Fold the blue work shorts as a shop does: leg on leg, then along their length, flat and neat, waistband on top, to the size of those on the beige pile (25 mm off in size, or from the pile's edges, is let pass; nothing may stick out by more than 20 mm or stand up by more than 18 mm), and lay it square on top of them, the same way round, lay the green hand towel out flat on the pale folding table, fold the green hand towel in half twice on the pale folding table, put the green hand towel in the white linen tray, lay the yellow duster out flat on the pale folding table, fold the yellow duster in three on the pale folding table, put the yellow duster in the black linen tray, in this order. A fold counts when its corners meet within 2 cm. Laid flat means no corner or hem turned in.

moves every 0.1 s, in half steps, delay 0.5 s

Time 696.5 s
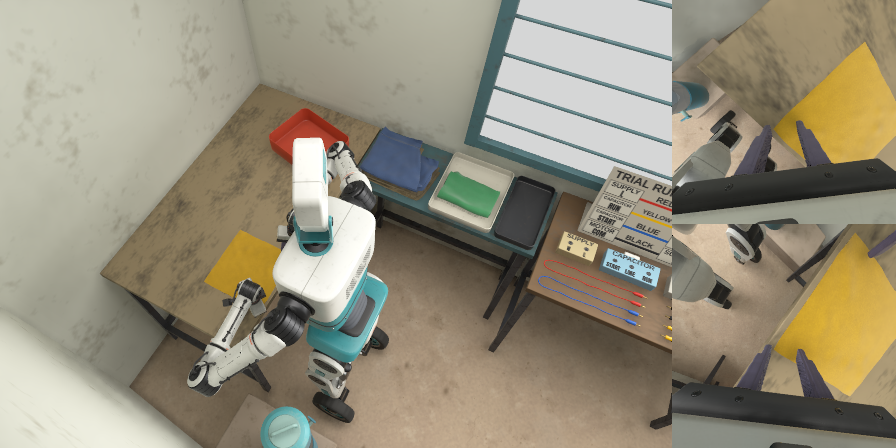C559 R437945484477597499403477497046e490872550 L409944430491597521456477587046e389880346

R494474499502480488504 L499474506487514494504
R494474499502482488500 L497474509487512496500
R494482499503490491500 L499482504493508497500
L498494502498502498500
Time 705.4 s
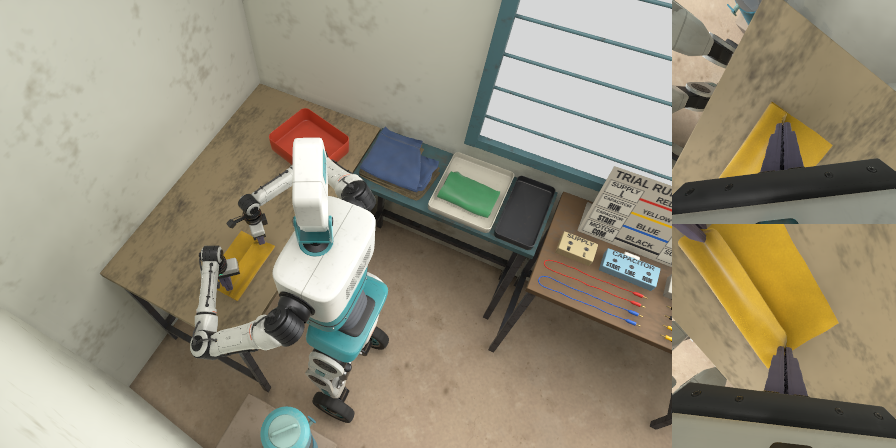C559 R408943497499600500470500595002e469874541 L382942448500600501404500473002e386884373

R504500499491500497500 L502500498502500490500
R506500497481500495500 L505502495505500479500
R508502497476500491500 L505502495509498476500e499496482
R506502497476500491500 L505502495509498476500
R503502495477500493500 L503502495507500477500
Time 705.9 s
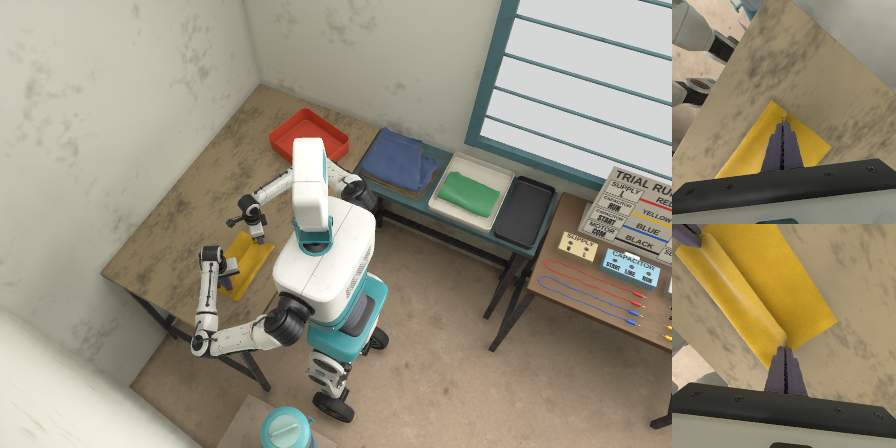C559 R408943497499600500471500596002e469874541 L382942448499600501404500472002e386884373

R504502497477500493500 L505504495507500477500
R504506499477500493500 L503506495507500477500
R500508500477500493500 L500508498507500477500
R498510498479502493500 L498510500507500479500
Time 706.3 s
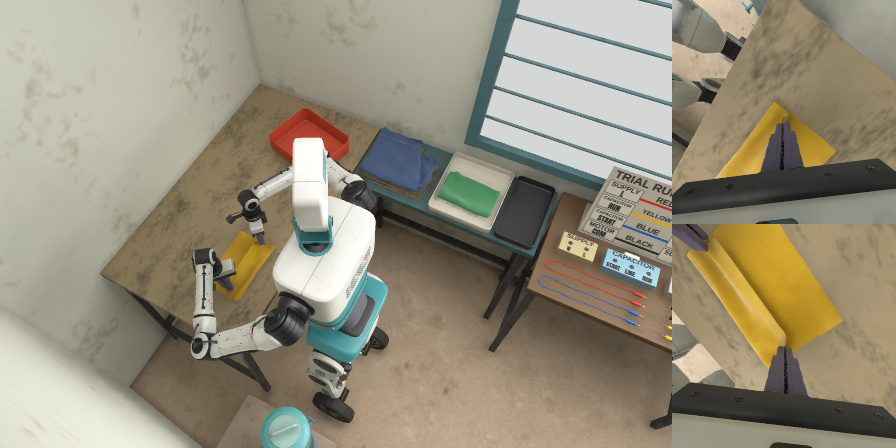C559 R409944497504599486471514595002e472874542 L383943447513599506405514472002e386884370

R496512499479502493500 L498510500507500481500
R496510501485500496500 L498510500504500487500
R494508503494500499500 L494508503501500492500
R494506503498500498500 L495506505501500496500
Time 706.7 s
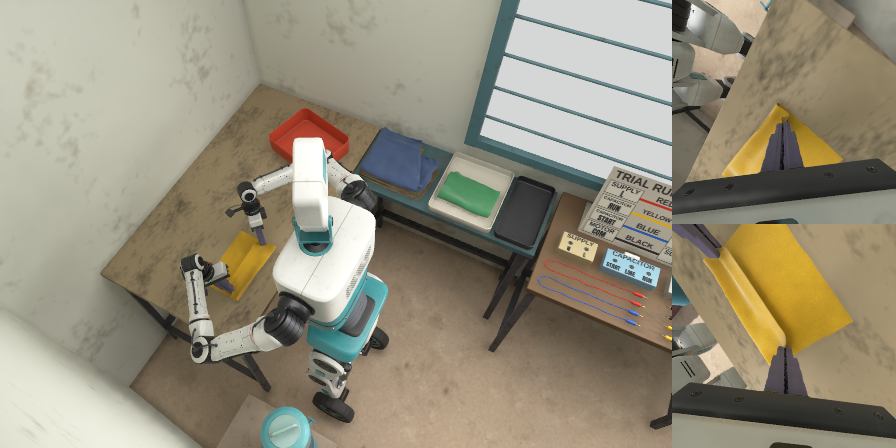C559 R410944496509595469472532590002e474876542 L383944446531595511409533473002e387885369

R494506503496500499500 L494504503502500498500
L496504503
L498500502500500498500
L498500500
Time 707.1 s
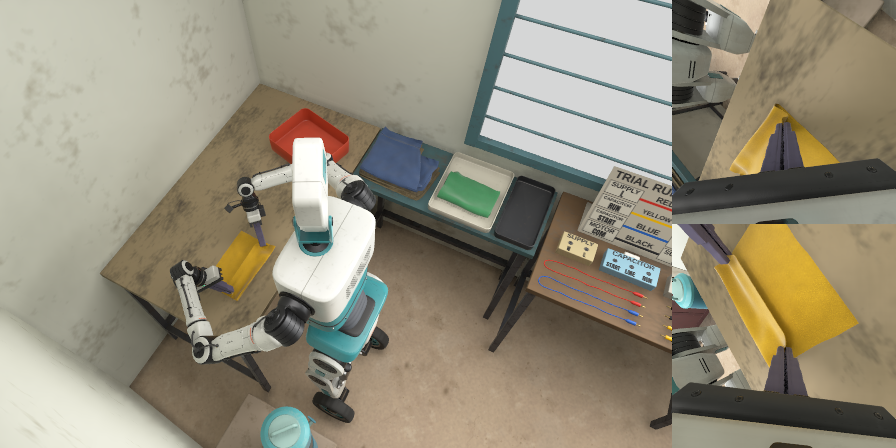C559 R409947496512589457474545585002e473878541 L383946447542589514414545475002e387886371

hold
L500500500
hold
hold
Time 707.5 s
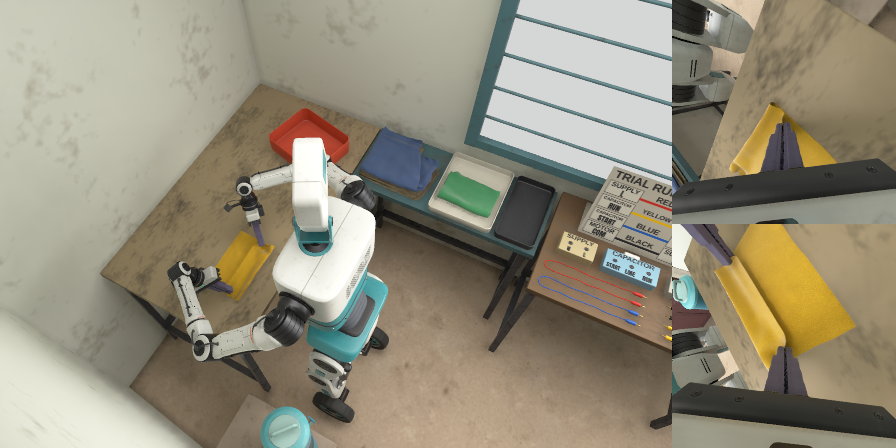C559 R408948496513588455474547584002e473878540 L382947447544588515415547475002e387886372

R500498502500500500514 L500500498500500500514
R499496504 L496498499
R497496507 L494494499
R497498505e494490503
R498498502500500500516 L498498498500500500511
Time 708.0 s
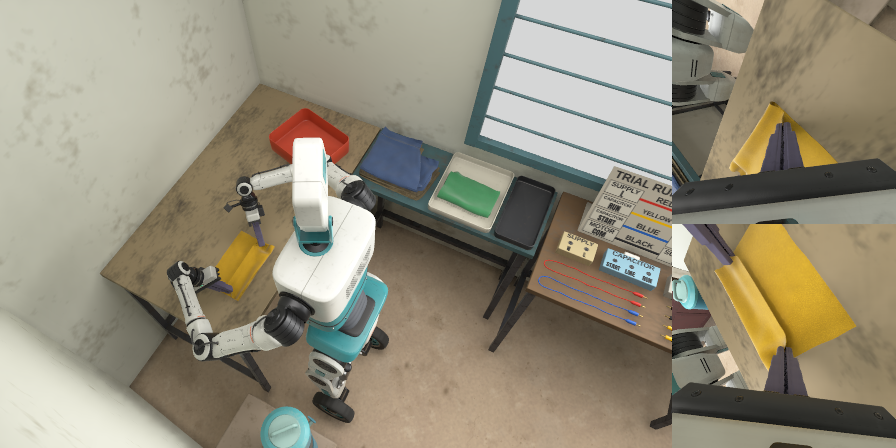C559 R408948496513588455474547585002e473878540 L382946447545588515415547475002e387886372

R499498506 L495500497
R499496510502500500500 L489498496498500502500
R497492519 L483494492499500504500
R495490523504500501504 L480490491499500504504
